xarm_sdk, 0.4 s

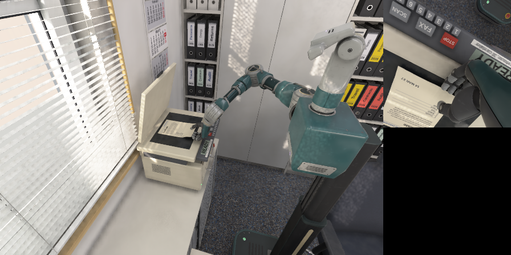R 554 -236 335, 87 -18 -46, -47 3 -88, 21, tips 15 29 124, 21 65 125, 4 66 125, -13 66 122, -28 68 109. Camera 308 664 1076, 22 -76 -61, -96 -28 0
arm.set_servo_cartesian([554.5, -236.1, 335.0, -117.7, -3.1, -99.8])
arm.set_gripper_position(188)
arm.move_thumb(14.8, 28.9, 124.0)
arm.move_index(20.7, 64.6, 125.4)
arm.move_middle(3.7, 65.6, 125.1)
arm.move_ring(-13.1, 65.8, 122.1)
arm.move_little(-27.7, 67.6, 109.4)

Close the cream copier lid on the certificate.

arm.set_servo_cartesian([521.7, -229.4, 375.7, -117.6, -3.2, -99.9])
arm.set_gripper_position(189)
arm.move_thumb(14.7, 29.0, 124.0)
arm.move_index(20.8, 65.0, 125.8)
arm.move_middle(3.8, 65.7, 125.5)
arm.move_ring(-13.0, 65.9, 122.1)
arm.move_little(-27.6, 67.6, 109.4)
